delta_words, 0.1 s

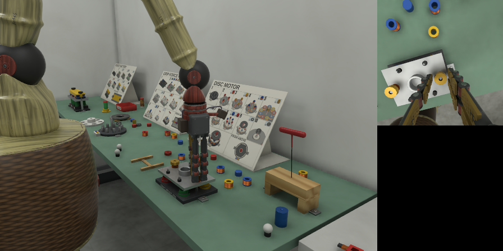R 17 372 803, 1 100 0, 33 0 -94, 37. Base. Camera 449, 0 28 96, 100 1 0

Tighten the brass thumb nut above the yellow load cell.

R right 0 ccw 25
